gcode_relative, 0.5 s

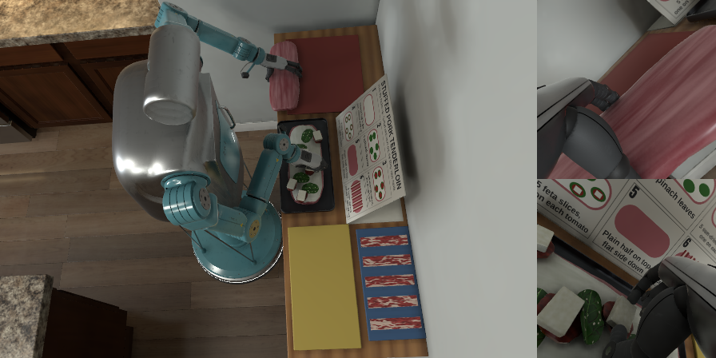R 373 3 897, 0 0 -100, 95 -30 0, 19, tips 17 23 107, 17 69 108, 6 44 64. L 332 430 862, 27 -6 -96, -95 16 -28, 96, tips 16 21 118, 22 -111 121, 2 -107 122. Base. Camera 288 -636 2367, -4 39 -92, 99 -11 -9

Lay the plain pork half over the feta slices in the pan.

T1 G91 G1 X1.3 Y-0.4 Z0.3 A-0.1 B0.0 C21.9 S3.9
T1 M100 (middle) 0.0 1.0 -0.6
